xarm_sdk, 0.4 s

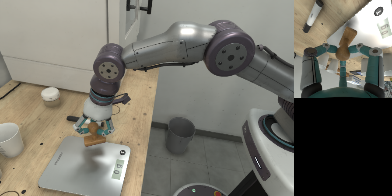R 606 66 99, 24 3 -97, -31 95 -5, 26, tips 0 -20 111, 17 10 110, -16 9 110. Camera 454 388 509, 3 -78 -63, -99 -13 12
arm.set_servo_cartesian([605.6, 65.8, 99.3, -177.0, 13.9, -161.4])
arm.set_gripper_position(185)
arm.move_thumb(0.0, -20.3, 110.6)
arm.move_index(17.1, 9.9, 110.2)
arm.move_middle(-16.3, 9.4, 110.4)

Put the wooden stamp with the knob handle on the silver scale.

arm.set_servo_cartesian([623.1, 123.4, 76.0, -177.0, 14.3, -155.9])
arm.set_gripper_position(78)
arm.move_thumb(0.0, -15.8, 108.6)
arm.move_index(11.3, 6.0, 107.3)
arm.move_middle(-11.7, 5.6, 108.0)
